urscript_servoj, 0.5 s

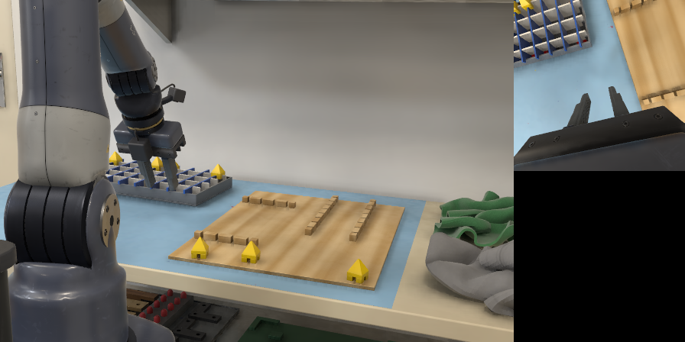R joints -13 8 115 -11 33 22, 434 66 889, 42 0 -91, -2 -100 -1, 36. Torso joints 382. Base. Camera -534 -448 1171, 92 31 -23, 33 -94 2
servoj([-0.2317, 0.1471, 2.0087, -0.1851, 0.5679, 0.3847])
rq_move(171)
set_torso([0.382])
set_base([0.000, 0.000, 0.0000])

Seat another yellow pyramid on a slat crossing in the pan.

servoj([0.0715, 0.0041, 2.1519, 0.0585, 0.5480, -0.1148])
set_base([0.000, 0.000, -0.0002])
